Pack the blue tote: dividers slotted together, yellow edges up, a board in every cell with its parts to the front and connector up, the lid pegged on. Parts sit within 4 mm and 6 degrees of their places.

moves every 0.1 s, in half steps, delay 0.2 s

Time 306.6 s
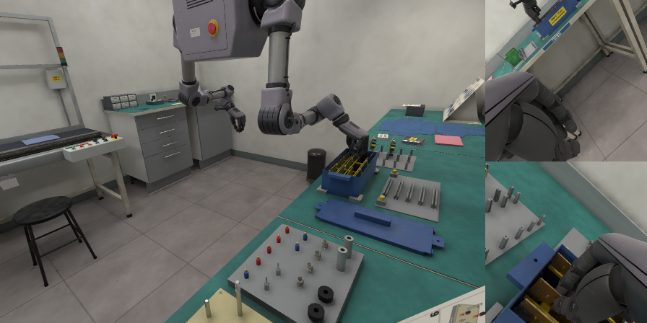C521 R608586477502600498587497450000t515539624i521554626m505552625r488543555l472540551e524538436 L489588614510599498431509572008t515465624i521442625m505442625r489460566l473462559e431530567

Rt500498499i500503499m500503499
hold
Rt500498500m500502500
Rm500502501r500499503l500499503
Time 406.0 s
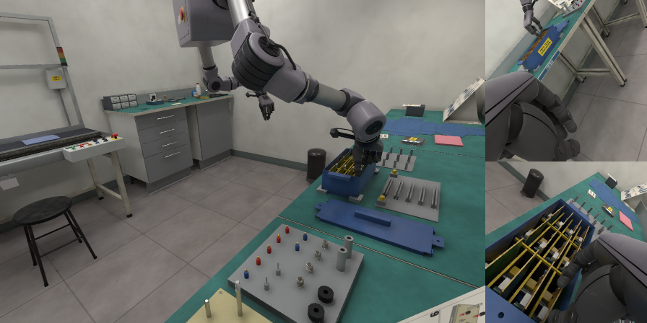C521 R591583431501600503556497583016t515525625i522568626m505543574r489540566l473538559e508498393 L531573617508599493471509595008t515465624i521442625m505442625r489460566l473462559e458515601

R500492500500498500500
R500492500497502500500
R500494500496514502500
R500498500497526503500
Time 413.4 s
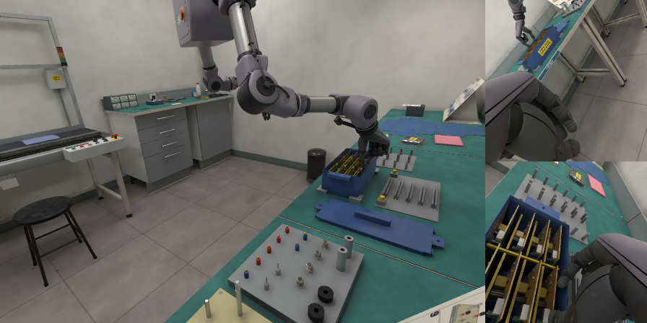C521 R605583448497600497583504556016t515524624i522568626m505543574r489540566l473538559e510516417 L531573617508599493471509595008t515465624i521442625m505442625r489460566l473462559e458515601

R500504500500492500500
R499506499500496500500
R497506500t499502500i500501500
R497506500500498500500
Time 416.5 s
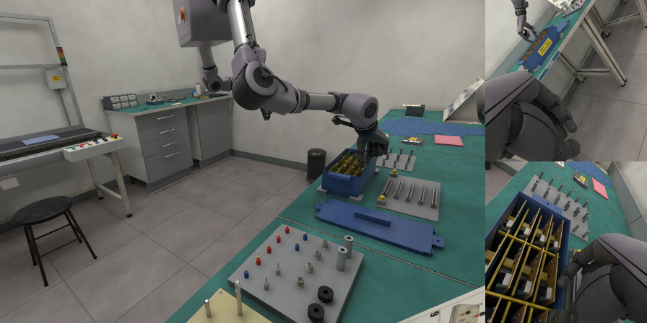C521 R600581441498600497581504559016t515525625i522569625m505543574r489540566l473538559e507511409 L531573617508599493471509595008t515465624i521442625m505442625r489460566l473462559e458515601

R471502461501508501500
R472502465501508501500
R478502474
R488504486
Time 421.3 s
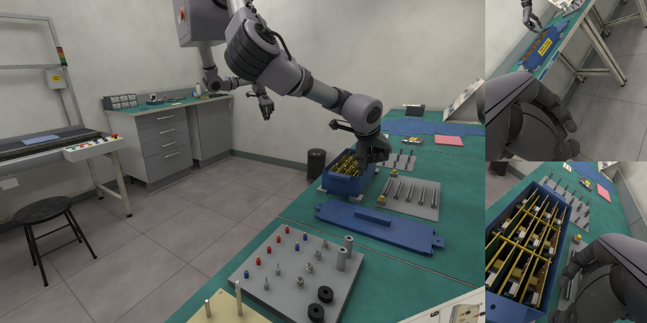C521 R591578422499600499574502568015t515525624i522568625m505543574r489540566l473538559e505492388 L531573617508599493471509595008t515465624i521442625m505442625r489460566l473462559e458515601

R480514428506482497500
R483514428504484496500
R484512430506484494500
R484514432507484496500
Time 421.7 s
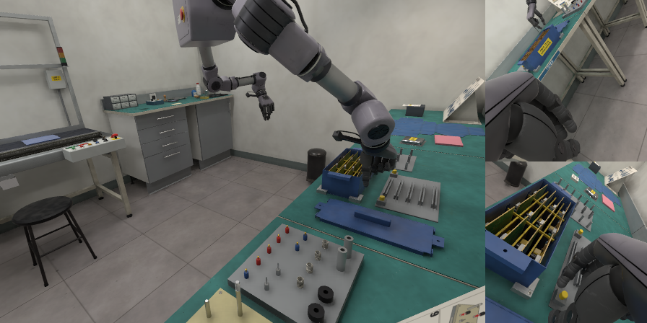C521 R587581408502600503565497576015t515525624i522568625m505543574r489540566l473538559e512480381 L531573617508599493471509595008t515465624i521442625m505442625r489460566l473462559e458515601

R486518439506486497500
R488528455504490498500
R489536471
R493534485500498500500
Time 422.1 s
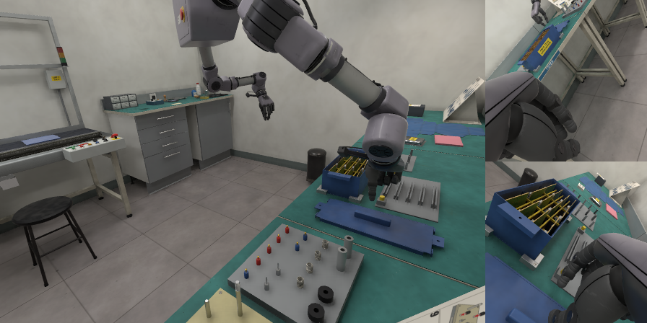C521 R584584394505600507557492582015t515525624i522568625m505543574r489540566l473538559e516479381 L531573617508599493471509595008t515465624i521442625m505442625r489460566l473462559e458515601

R494524492
R497512494
hold
hold
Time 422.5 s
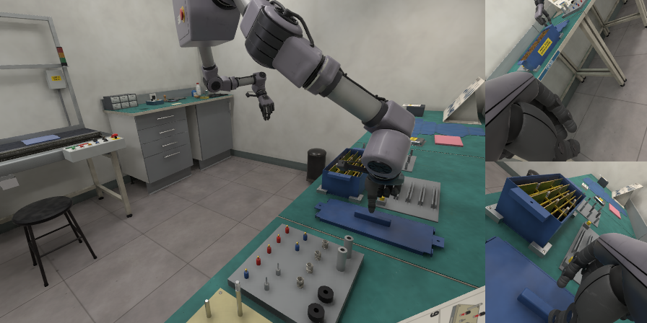C521 R583590391505600507556491583015t515525624i522568625m505543574r489540566l473538559e516487386 L531573617508599493471509595008t515465624i521442625m505442625r489460566l473462559e458515601

hold
Rt500498500i500502500
Rt499491501i501511502m500501511
Rt499478501i502523502m500514534
Rt500471500i503532499m500537547
Rt501473498m500558539
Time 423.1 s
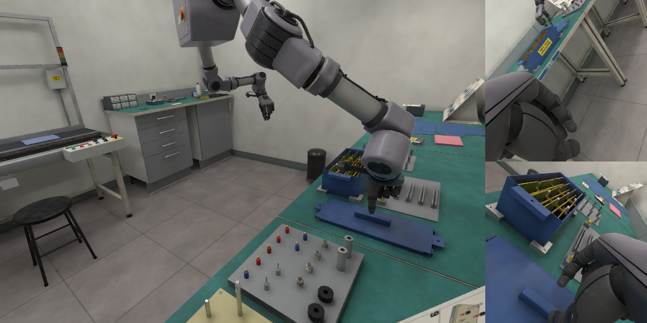C521 R583590391505600507556491583019t515523625i523571626m505543576r489540566l473538559e517487386 L531573617508599493471509595008t515465624i521442625m505442625r489460566l473462559e458515601

Rt501482497i501515497m500545518
Ri501507498m500527502
Rt500496499m500512499
hold
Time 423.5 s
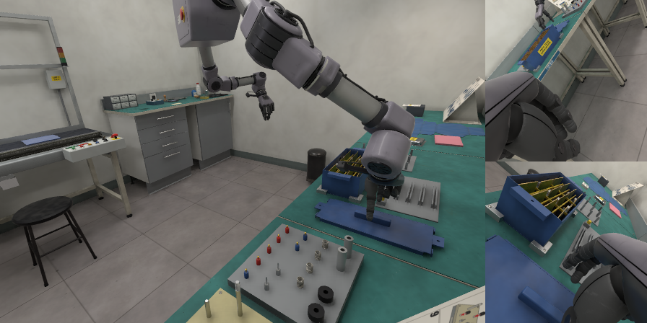C521 R583590391505600507556491583091t515492624i526602625m505594626r489540566l473538559e517487386 L531573617508599493471509595008t515465624i521442625m505442625r489460566l473462559e458515601

hold
hold
hold
Rm500499500
Ri500499500m500485500
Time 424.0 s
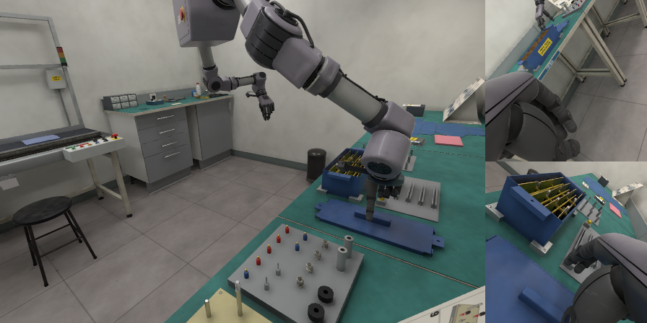C521 R583590391505600507556491583096t515488623i526606624m505606625r489540566l473538559e516487386 L531573617508599493471509595008t515465624i521442625m505442625r489460566l473462559e458515601

Rm500459488
Rm500444465
Rm500455452
Rm500478462
Rm500494481
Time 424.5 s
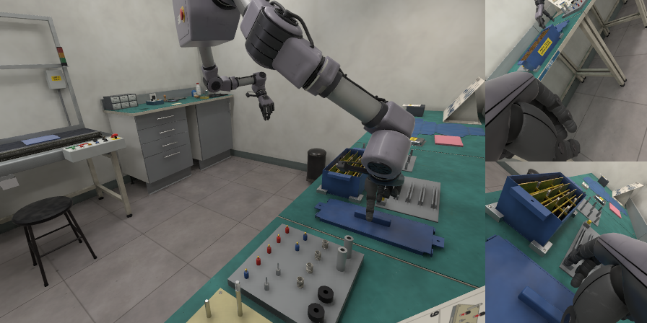C521 R583590391505600507556491583082t515488623i526605624m505566613r489540566l473538559e517487386 L531573617508599493471509595008t515465624i521442625m505442625r489460566l473462559e458515601

Rm500499494
hold
R503496503t500502500i500498501m500500499
R506490508499504501500
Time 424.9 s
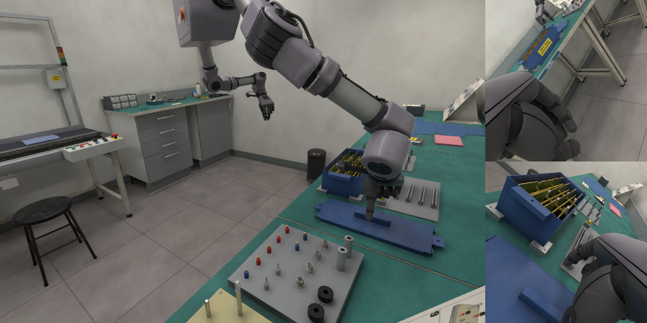C521 R583590391505600507556491583071t515488623i526605624m505544575r489540566l473538559e517487386 L531573617508599493471509595008t515465624i521442625m505442625r489460566l473462559e458515601

R509476517499506501500t500503501i499493502
R510462527497510503500t500505501
R513454535497512503500t500508501i500493500
R512450539497514503500
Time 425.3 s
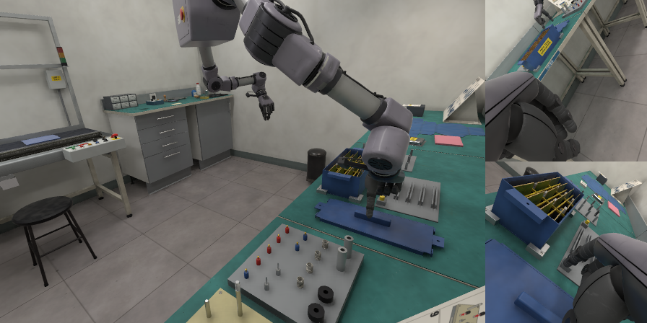C521 R584588393505600506558492581068t515490623i526602625m505544574r489540566l473538559e516485384 L531573617508599493471509595008t515465624i521442625m505442625r489460566l473462559e458515601

R512458545497514503500t500505500i500497500
R515468556497514503500t500505500i500495500
R519478570499512501500t499505500i499494500
R517488580500512500500t500505500
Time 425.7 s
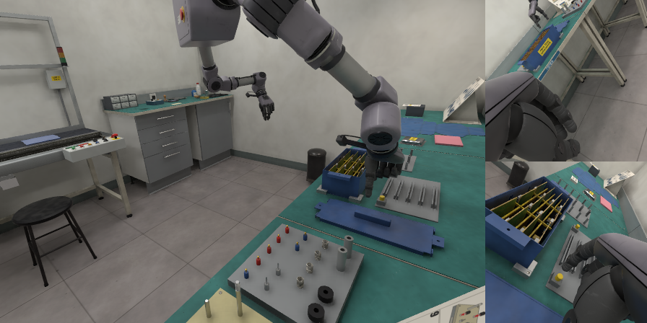C521 R586579400503600503565496576056t516498624i525595625m505544574r489540566l473538559e516472378 L531573617508599493471509595008t515465624i521442625m505442625r489460566l473462559e458515601

R516496585500514500500t500505500i500495500
R515500589500514500500t500501500i500498500
R519498593499514499500t500509500i499490500m500500499r500500498l500500499
R520500592497514500500t500501500i500498500m500499500r500500499l500500501
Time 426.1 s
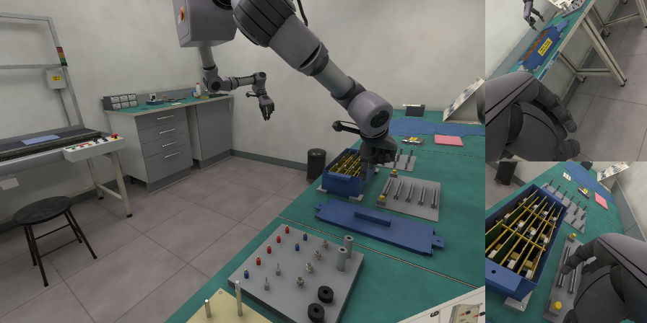C521 R590576416501600502571497570047t515504624i524589626m505544574r489540566l473538559e510479380 L531573617508599493471509595008t515465624i521442625m505442625r489460566l473462559e458515601

R520502594497516500500t500504500i500497500m500499500
R520504594500514500500t500501500i500497500m500500501r500500501l500500501
R521506597500514500500t500498500i500499500
R521504597500514500500t500501500i500498500m500501500
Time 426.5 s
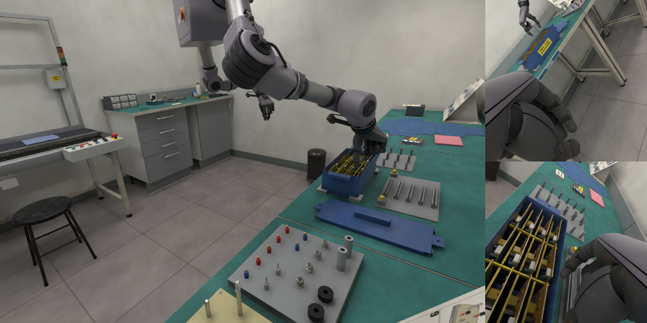C521 R594576435501600501578498562040t515508625i524584626m505543574r489540565l473538560e503499393 L531573617508599493471509595008t515465624i521442625m505442625r489460566l473462559e458515601

R519502596497514500500t500503500i500498500
R518502594497514500500t500503500
R519504593500512500500t500503500i500497500
R515504583500510500500t500503500
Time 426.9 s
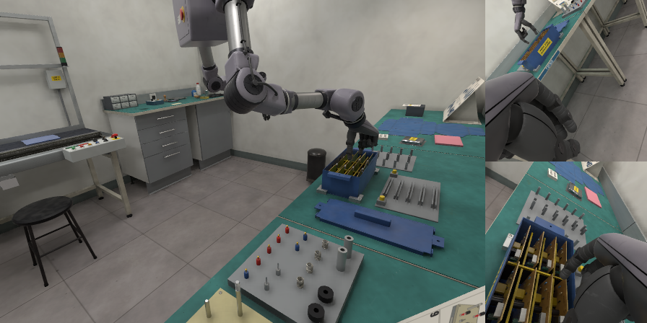C521 R598576454501600501584499554038t515509625i524581626m505544574r489540566l473538560e501516416 L531573617508599493471509595008t515465624i521442625m505442625r489460566l473462559e458515601

R513504570499508501500t500503500
R508508549499506501500t499500500i500498500
R506512534t500505499i499493499m500500499r500500499l500500499
R503516523t500501500i500501500m500499500r500500501
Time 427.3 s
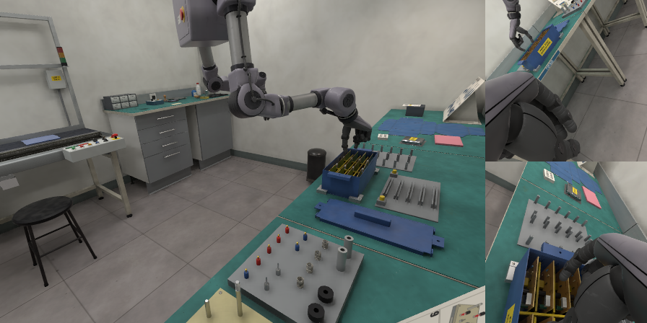C521 R601577472500600500588499547033t515513625i523578626m505544574r489540566l473538560e502524439 L531573617508599493471509595008t515465624i521442625m505442625r489460566l473462559e458515601

R505514524t500501500i500502500r500500501
R505512521r500500501
R503510517
R502510510m500501500r500500499
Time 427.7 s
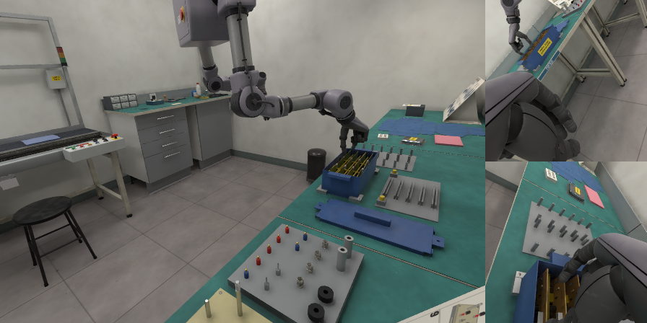C521 R602580478500600500589500546031t515515624i523577625m505543574r489540567l473538559e503525447 L531573617508599493471509595008t515465624i521442625m505442625r489460566l473462559e458515601

R502506507
hold
hold
hold
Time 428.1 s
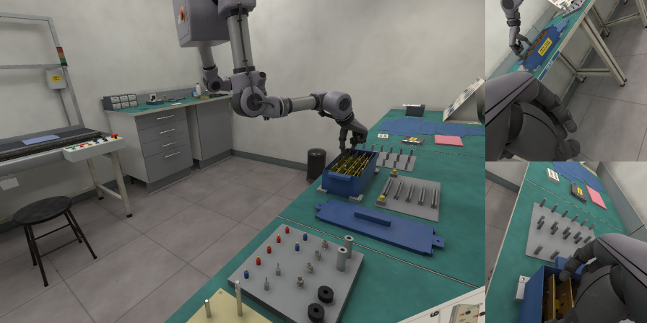C521 R603582480500600500589500546032t515514624i523578625m505544574r489540566l473538559e504526450 L531573617508599493471509595008t515465624i521442625m505442625r489460566l473462559e458515601

hold
R500502500
R500504500
R500506500
R500508500
R500508500
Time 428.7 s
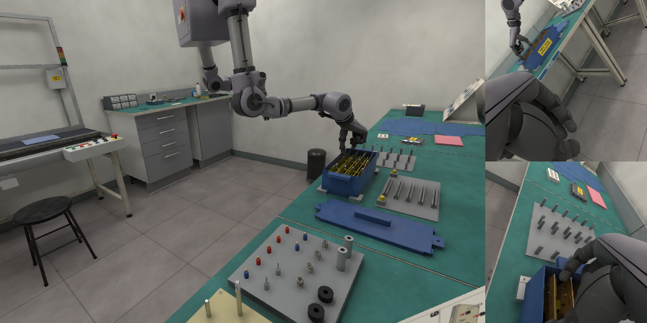C521 R603582481500600500589500546032t515514624i523578625m505544574r489540566l473538559e504526450 L531573617508599493471509595008t515465624i521442625m505442625r489460566l473462559e458515601

R500508500500498500500
R500506500500494500500
R500504500500492500500
R500502500500492500500
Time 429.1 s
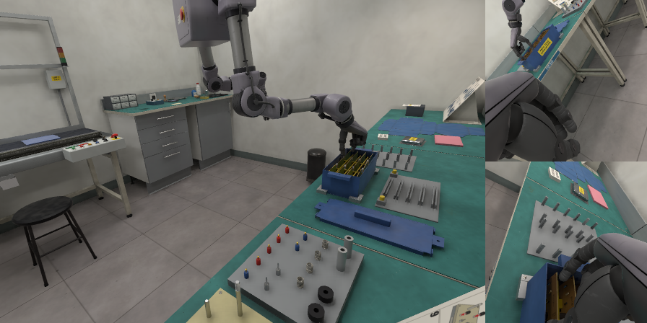C521 R603584481500600500588500547032t515514624i523578625m505544574r489540566l473538559e504526450 L531573617508599493471509595008t515465624i521442625m505442625r489460566l473462559e458515601

R500500500500490500500
R500500500501490499500
R501500499501490499500
R501502499500490500500
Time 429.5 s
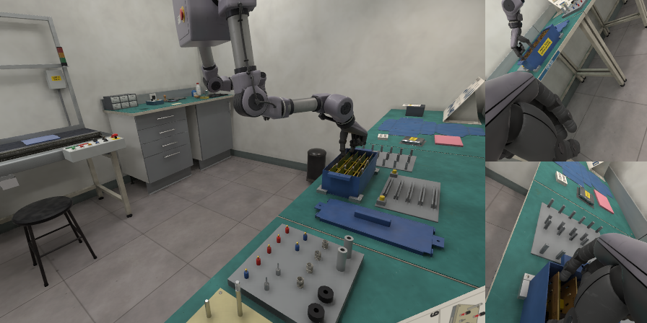C521 R603584481500600500585500553032t515514624i523578625m505544574r489540566l473538559e505525449 L531573617508599493471509595008t515465624i521442625m505442625r489460566l473462559e458515601

R501500499500490500500
hold
R500500500500496500500
hold
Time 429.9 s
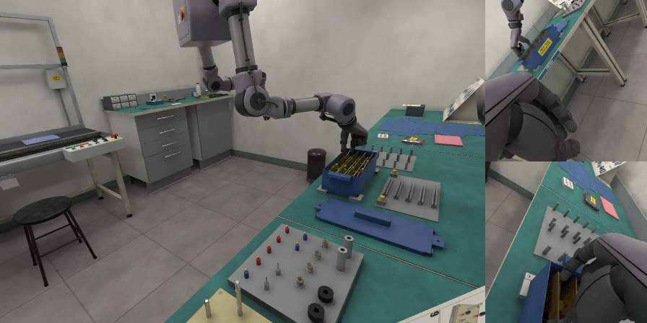C521 R603584480501600501581499559032t515514624i523578625m505544574r489540566l473538559e506525447 L531573617508599493471509595008t515465624i521442625m505442625r489460566l473462559e458515601

hold
hold
R500498500
R500496500
R500494500500502500500
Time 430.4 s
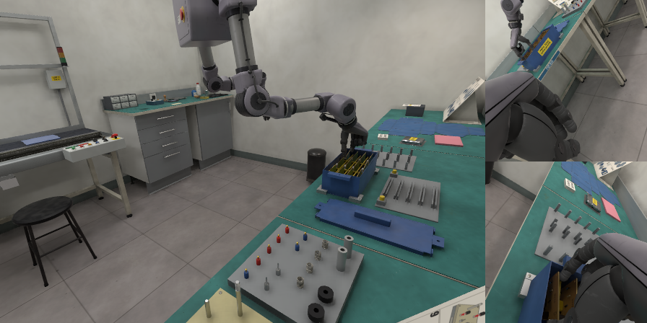C521 R603584480501600500580499560032t515514624i523578625m505544574r489540566l473538559e506525447 L531573617508599493471509595008t515465624i521442625m505442625r489460566l473462559e458515601

R499494499500504500500
R497494500500504500500
R497494500500504500500
R500492500500500500500
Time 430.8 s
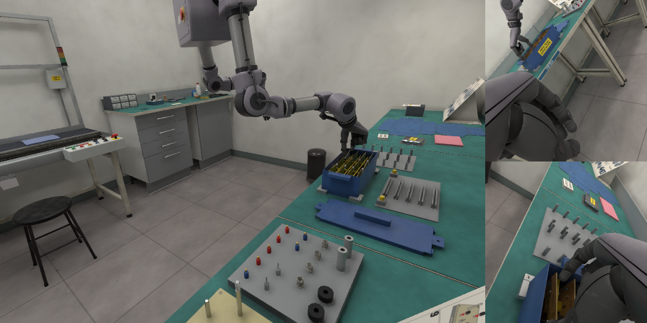C521 R603583480501600500581499558032t515514624i523578625m505544574r489540566l473538559e506525447 L531573617508599493471509595008t515465624i521442625m505442625r489460566l473462559e458515601

R501492501500494500500
R503494500501484499500
R503498497504476498500
R503498497504470498500
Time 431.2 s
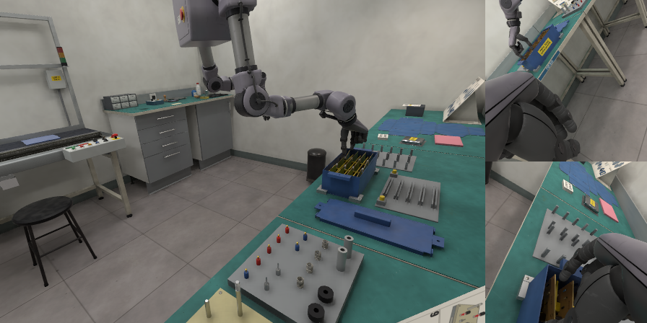C521 R603582481501600501580499560032t515514624i523578625m505544574r489540566l473538559e506525446 L531573617508599493471509595008t515465624i521442625m505442625r489460566l473462559e458515601

R504498498504468498500
R504498498504466498500
R503498497504466498500
R503498497503468497500
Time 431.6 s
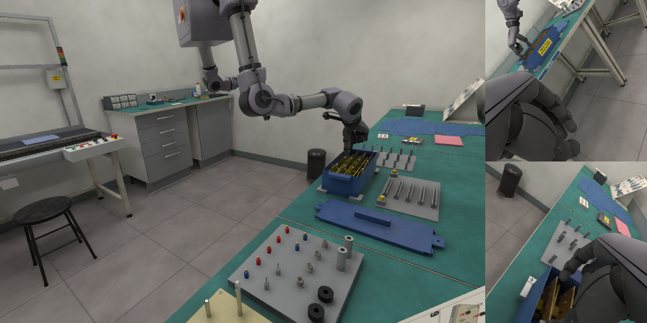C521 R603581480502600503566496575032t515514624i523578625m505544574r489540566l473538559e510524441 L531573617508599493471509595008t515465624i521442625m505442625r489460566l473462559e458515601

R504500498503472497500
R504500498504478498500
R501498499503486500500
hold
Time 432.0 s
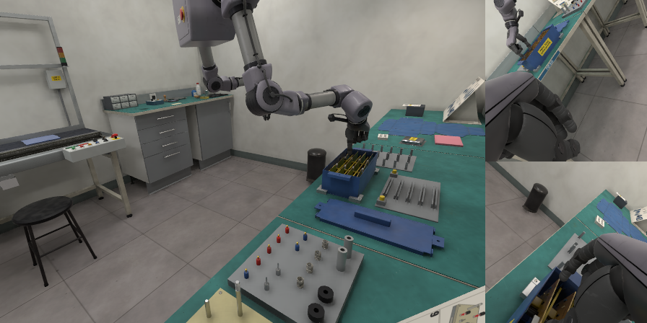C521 R604581480503600506548493588032t515514624i523578625m505544574r489540566l473538559e515522437 L531573617508599493471509595008t515465624i521442625m505442625r489460566l473462559e458515601

R500500500
hold
hold
hold
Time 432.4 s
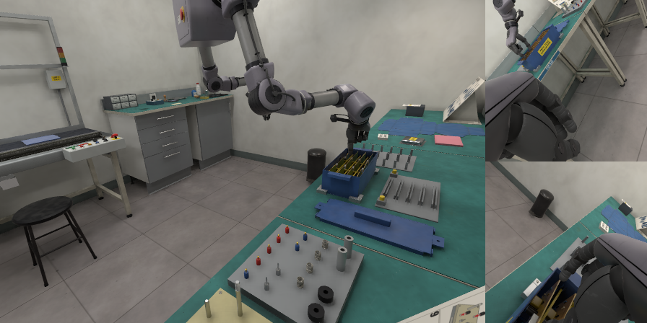C521 R604581480503600507544493590032t515514624i523578625m505544574r489540566l473538559e517522436 L531573617508599493471509595008t515465624i521442625m505442625r489460566l473462559e458515601

R500502500500502500500
R500504500500504500500
R499506499500504500500
R499506499500504500500
R500506500501504499500
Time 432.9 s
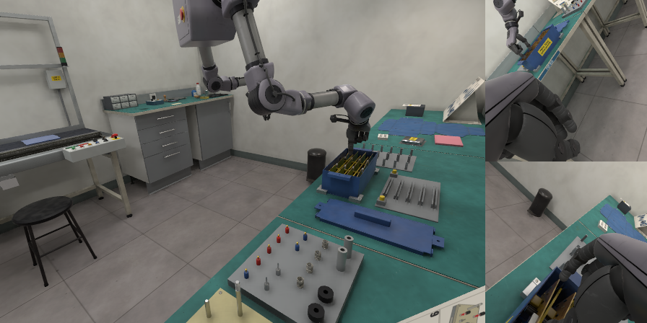C521 R604582480503600507545493589032t515514624i523578625m505544574r489540566l473538559e517522436 L531573617508599493471509595008t515465624i521442625m505442625r489460566l473462559e458515601

R500506500
R500506500500502500500
R500506500
R500504500500502500500
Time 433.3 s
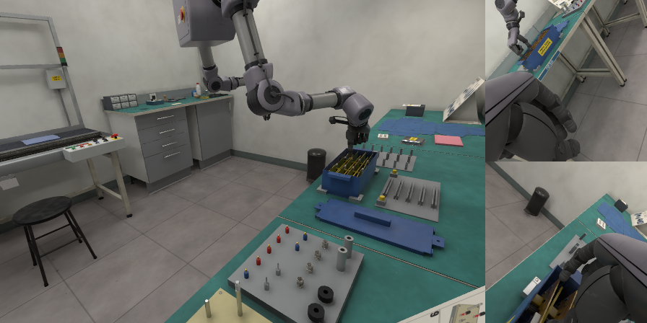C521 R604583480503600507547492588032t515514624i523578625m505544574r489540566l473538559e516522436 L531573617508599493471509595008t515465624i521442625m505442625r489460566l473462559e458515601

R499502499500504500500
R499502499500504500500
R499502501500506500500
R499502501500506500500
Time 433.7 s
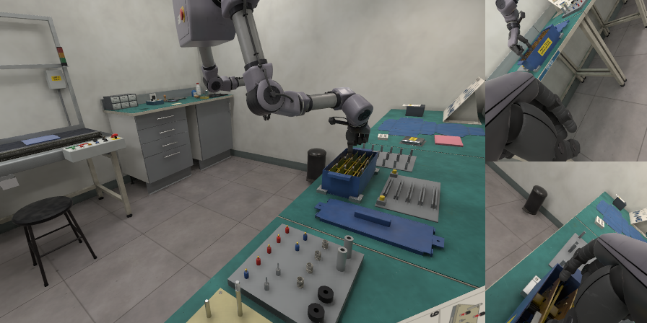C521 R604583479503600507549492587032t515514624i523578625m505544574r489540566l473538559e516522436 L531573617508599493471509595008t515465624i521442625m505442625r489460566l473462559e458515601

R499502501500506500500
R500502500500504500500
R500502500499504501500
hold
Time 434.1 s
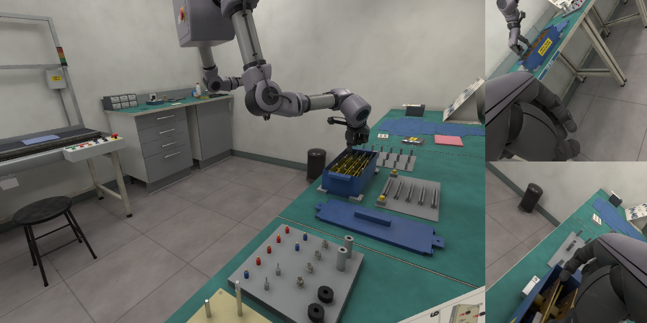C521 R604583480504600508553491585032t515514624i523578625m505544574r489540566l473538559e514522437 L531573617508599493471509595008t515465624i521442625m505442625r489460566l473462559e458515601

R499502501
R499502501500500500500
hold
Ri500501501
hold
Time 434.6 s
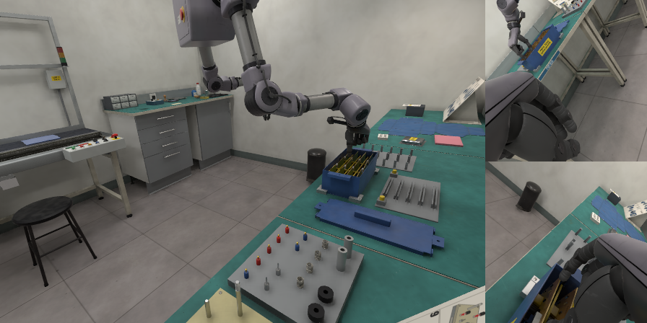C521 R604583480504600507554492584032t515514624i523578625m505544574r489540566l473538559e514522437 L531573617508599493471509595008t515465624i521442625m505442625r489460566l473462559e458515601

hold
R499502499
R499500499
R500498500i500499500
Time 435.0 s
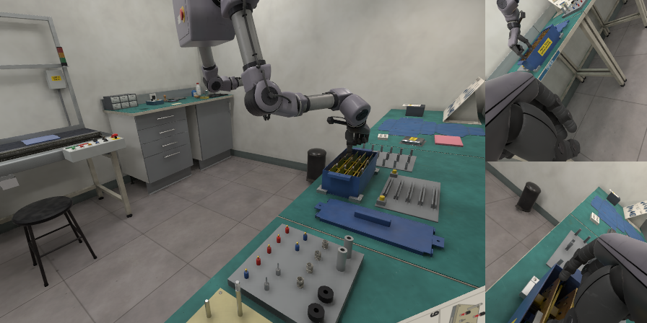C521 R604583480504600508554492584032t515514624i523579626m505544574r489540566l473538559e514522437 L531573617508599493471509595008t515465624i521442625m505442625r489460566l473462559e458515601

R500496500
R501494501i500499499
R501492499
R504490498500502500500
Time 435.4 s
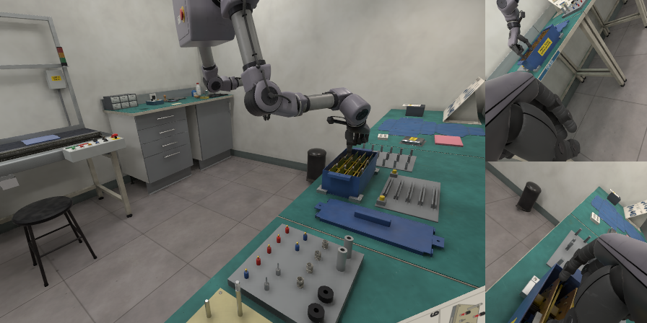C521 R604583480504600507554492584032t515514624i523578626m505544574r489540566l473538559e514522437 L531573617508599493471509595008t515465624i521442625m505442625r489460566l473462559e458515601

R506492497499508501500
R507494496499516501500
R507498496499524501500
R507500496496530502500
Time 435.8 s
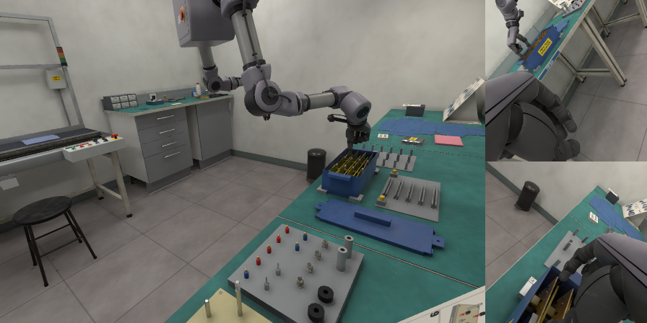C521 R605581479503600507556493583032t515514624i523578625m505544574r489540566l473538559e514522436 L531573617508599493471509595008t515465624i521442625m505442625r489460566l473462559e458515601

R507502496496534502500
R506502494497534503500
R505502491497532503500
R507500493494532503500
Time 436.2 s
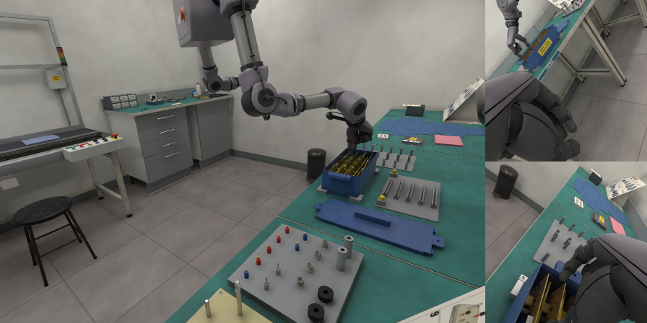C521 R606581478503600505571495570032t515514624i523578625m505544574r489540566l473538559e511524439 L531573617508599493471509595008t515465624i521442625m505442625r489460566l473462559e458515601

R507500496494530503500
R506500497496528502500
R504502496499520501500
R503502497499512501500
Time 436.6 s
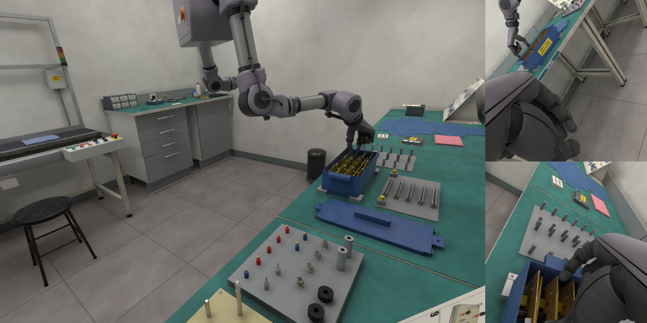C521 R607581477501600502585498553032t515514624i523578625m505544574r489540566l473538559e509525444 L531573617508599493471509595008t515465624i521442625m505442625r489460566l473462559e458515601

hold
R501500499499502499500
hold
hold
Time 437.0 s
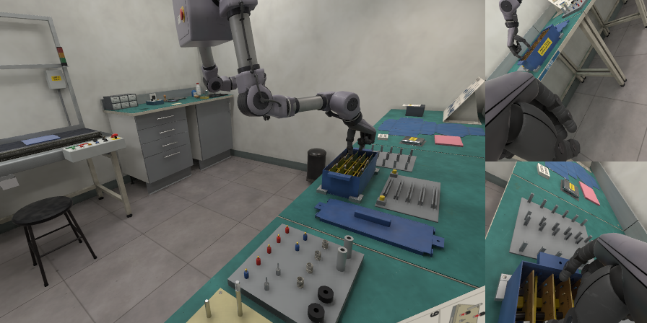C521 R608581476500600500590499544032t515514624i523578625m505544574r489540566l473538559e508525446 L531573617508599493471509595008t515465624i521442625m505442625r489460566l473462559e458515601

hold
R500502503
R500506500
R500508500
R501510499
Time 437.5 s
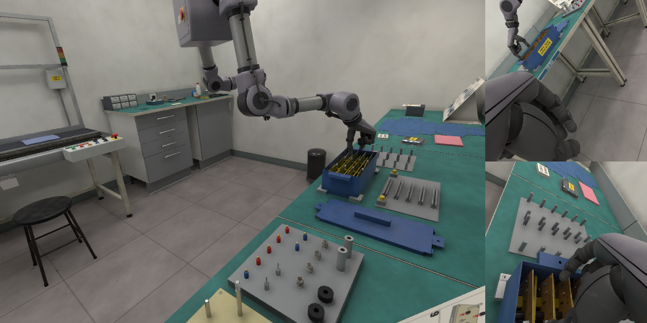C521 R608581476501600500590499543032t515514624i523578625m505544574r489540566l473538559e508525446 L531573617508599493471509595008t515465624i521442625m505442625r489460566l473462559e458515601

R501510501
R500508500500496500500
R500506500500494500500
R501504499500492500500
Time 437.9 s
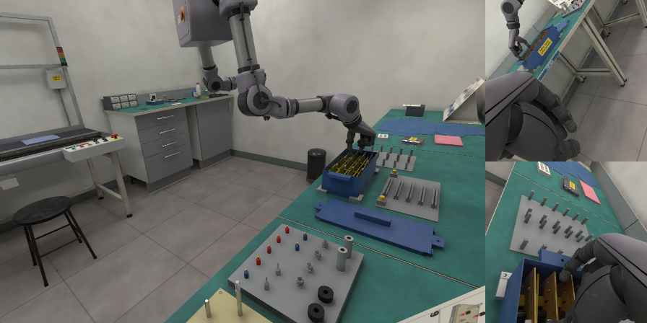C521 R608583476501600500590499544032t515514624i523578625m505544574r489540566l473538559e508525447 L531573617508599493471509595008t515465624i521442625m505442625r489460566l473462559e458515601

R500502500500492500500
R500500500500492500500
R500500500500492500500
R501500501500490500500
